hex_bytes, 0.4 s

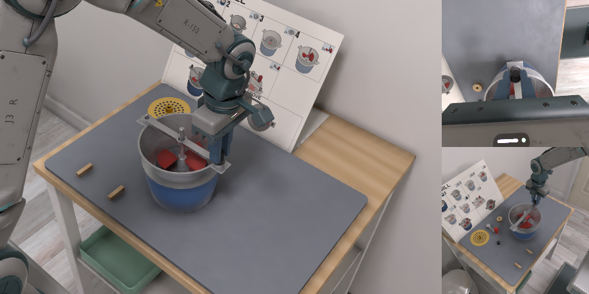R 32 669 656, 0 100 0, -63 0 -78, 17. Base. Camera 857, 4 71 71, 100 -5 0

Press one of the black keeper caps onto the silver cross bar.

8067FB871800800800FFF800800800
